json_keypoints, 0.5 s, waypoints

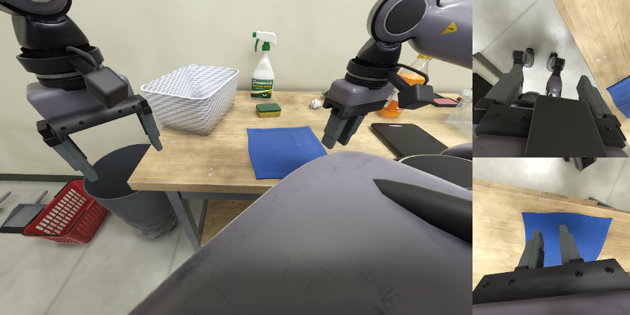R 183 -417 131, -1 0 -100, 42 91 -1, 28. L 399 -60 162, 0 0 -100, 0 -100 0, 94. Camera 119 -57 351, 53 -50 -68, -68 -73 0
{"right": {"points": [183.7, -416.7, 251.3, 173.0, -438.8, 131.4, 192.9, -395.3, 131.1]}, "left": {"points": [398.8, -60.3, 282.3, 398.8, -117.4, 162.3, 398.8, -3.4, 162.2]}}

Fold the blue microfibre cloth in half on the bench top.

{"right": {"points": [160.5, -463.8, 193.8, 144.1, -482.7, 74.0, 173.9, -445.2, 73.6]}, "left": {"points": [399.0, -60.5, 282.2, 399.0, -117.5, 162.2, 398.9, -3.5, 162.2]}}
